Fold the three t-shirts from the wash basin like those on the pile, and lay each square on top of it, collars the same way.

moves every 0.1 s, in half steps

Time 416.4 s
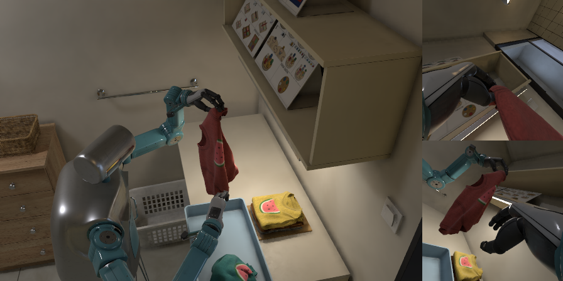C537 R502756491525567570523426563042t515518624i521575625m504575625e447762385 L501690548575540448467592523003t514458623i521441625m504440625e447758610

L497480503496498495500
hold
hold
hold
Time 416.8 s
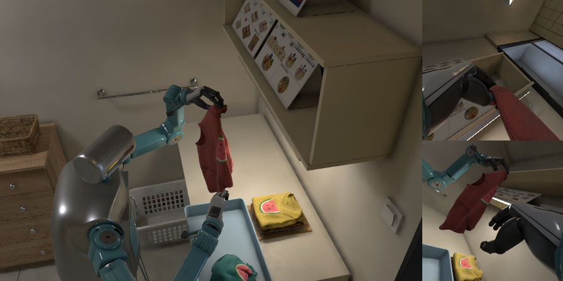C537 R502755492525567570522426563042t515518624i521575625m504575625e448762386 L501688549576538448469593521003t514458623i521441625m504440625e447757610

hold
hold
hold
hold
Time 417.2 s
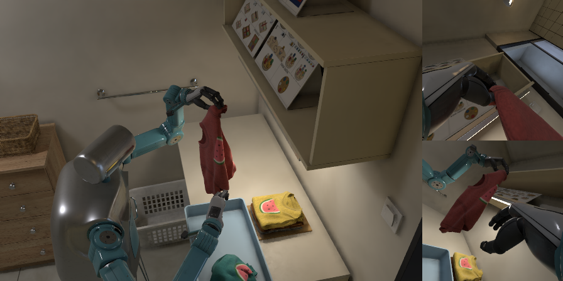C537 R502755492525567570522426563042t515518624i521575625m504575625e448762386 L501688548576538448469593521003t514458623i521441625m504440625e447757610

hold
hold
hold
hold
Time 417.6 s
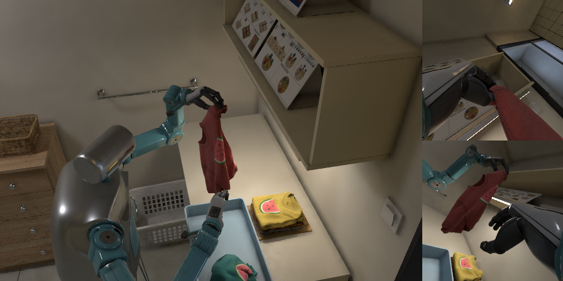C537 R502755492525567570522426563042t515518624i521575625m504575625e448762386 L501688548576538448469593521003t514458623i521441625m504440625e447757610

hold
hold
hold
hold
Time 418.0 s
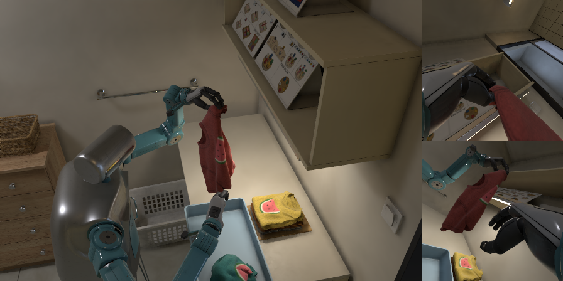C537 R502755492525567570522426563042t515518624i521575625m504575625e448762386 L501688549576538448469593521003t514458623i521441625m504440625e447757610

hold
hold
hold
hold
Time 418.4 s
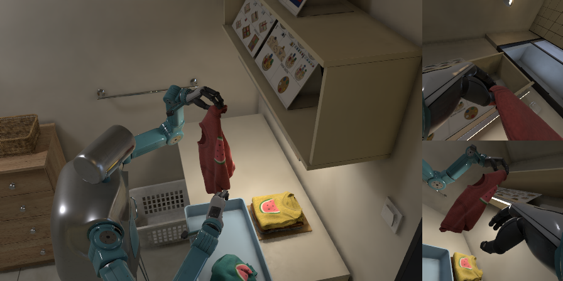C537 R502755492525567570522426563042t515518624i521575625m504575625e448762386 L501688549576538448469593521003t514458623i521441625m504440625e447757610

hold
hold
hold
hold
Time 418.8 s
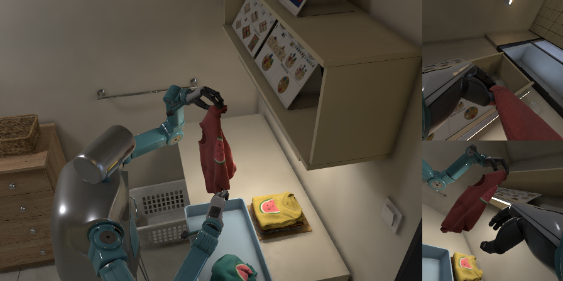C537 R502755492525567570522426563042t515518624i521575625m504575625e448762386 L501688549576538448469593521003t514458623i521441625m504440625e447757610

hold
hold
hold
hold
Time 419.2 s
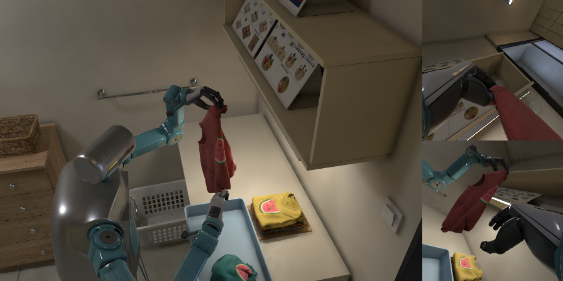C537 R502755492525567570522426563042t515518624i521575625m504575625e448762386 L501688549576538448469593521003t514458623i521441625m504440625e447757610

hold
hold
hold
hold
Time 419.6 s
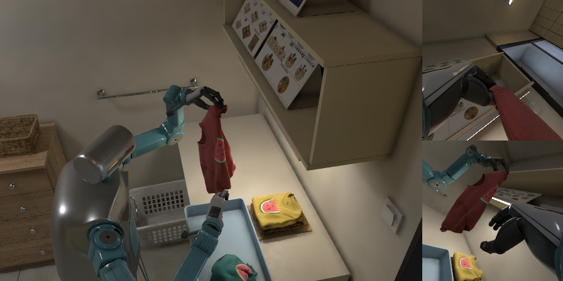C537 R502755492525567570522426563042t515518624i521575625m504575625e448762386 L501688549576538448469593521003t514458623i521441625m504440625e447757610

hold
hold
hold
hold
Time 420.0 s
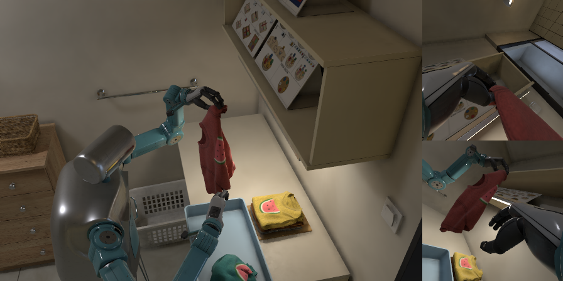C537 R502755492525567570522426563042t515518624i521575625m504575625e448762386 L501688548576538448469593521003t514458623i521441625m504440625e447757610

hold
hold
hold
hold
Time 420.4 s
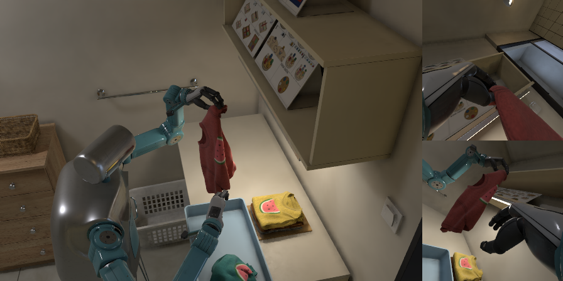C537 R502755492525567570522426563042t515518624i521575625m504575625e448762386 L501688549576538448469593521003t514458623i521441625m504440625e447757610

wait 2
B500502500
B500510500
B500521500
B500532501
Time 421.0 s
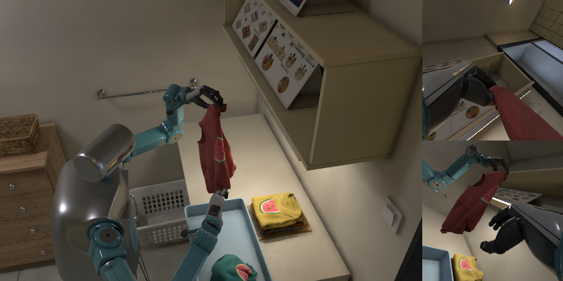C537 R501755495525567570522425563042t515518624i521575625m504575625e447762390 L500688552576538448468592521003t514458623i521441625m504440625e446757614

L499500507500500500500 B500541501
B500549501
B500556501
B500561501
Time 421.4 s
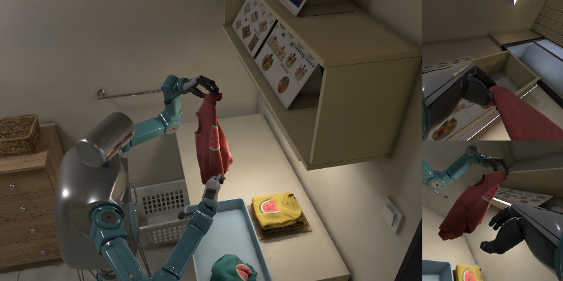C537 R497755517525567570522425563042t515518624i521575625m504575625e444762411 L496688573577538448468592521003t514458623i521441625m504440625e442757635

B500565501
B500566501
B500565501
B500562501
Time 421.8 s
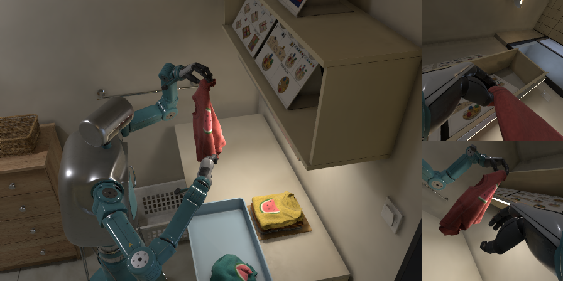C537 R492755546525567570522426563042t515518624i521575625m504575625e439762439 L491688603577538449468592521003t514458623i521441625m504440625e436757664

R499500498 B500558500
B500553500
B500546501
B500536501
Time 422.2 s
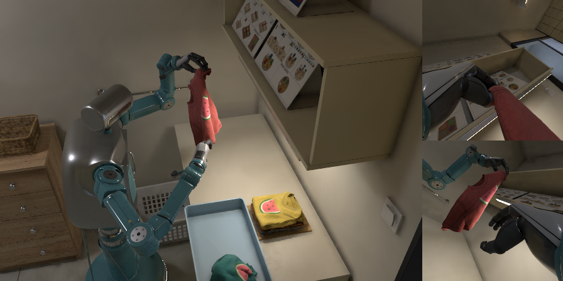C537 R487755570525567570522426563042t515518624i521575625m504575625e434762463 L486688627577538449468593521003t514458623i521441625m504440625e432757687

B500526500
B500516500
L500500496
hold
